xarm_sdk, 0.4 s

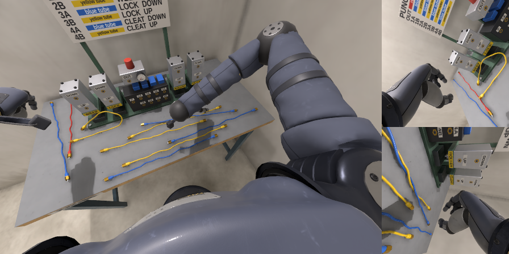R 485 -212 128, -3 -77 -64, 100 -3 0, 11, tips 15 28 123, 16 65 124, 6 43 73, -10 40 65, -21 39 58. L 491 372 291, 30 42 -86, -95 16 -25, 20, tips 15 -22 124, 15 -71 125, 7 -43 74, -10 -40 66, -21 -39 59. Base. Camera 116 -21 602, 50 -16 -85, -30 -95 0
right.set_servo_cartesian([485.1, -211.9, 127.7, -179.9, 50.1, 88.2])
right.set_gripper_position(96)
right.move_thumb(15.4, 28.3, 123.5)
right.move_index(15.8, 65.0, 124.3)
right.move_middle(6.1, 43.3, 72.5)
right.move_ring(-9.7, 40.4, 64.6)
right.move_little(-21.5, 39.1, 58.3)
left.set_servo_cartesian([491.0, 371.8, 291.3, -163.7, 26.7, -91.9])
left.set_gripper_position(177)
left.move_thumb(14.7, -22.3, 124.3)
left.move_index(15.0, -71.2, 125.2)
left.move_middle(6.7, -43.4, 74.0)
left.move_ring(-9.9, -40.1, 65.8)
left.move_little(-21.4, -38.8, 59.4)
base.move(0.0, 0.0, 0.0)

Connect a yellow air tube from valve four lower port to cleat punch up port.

right.set_servo_cartesian([485.5, -212.5, 111.0, -180.0, 50.0, 88.2])
right.set_gripper_position(172)
right.move_thumb(14.8, 22.4, 124.3)
right.move_index(15.2, 70.8, 125.2)
right.move_middle(6.1, 43.4, 73.9)
right.move_ring(-9.7, 39.9, 66.0)
right.move_little(-21.4, 39.1, 59.7)
left.set_servo_cartesian([482.3, 352.2, 210.2, -169.7, 35.8, -91.3])
left.set_gripper_position(176)
left.move_thumb(14.8, -22.2, 124.3)
left.move_index(14.9, -71.3, 125.2)
left.move_middle(6.6, -43.5, 73.3)
left.move_ring(-9.9, -39.9, 66.2)
left.move_little(-21.6, -38.7, 59.4)
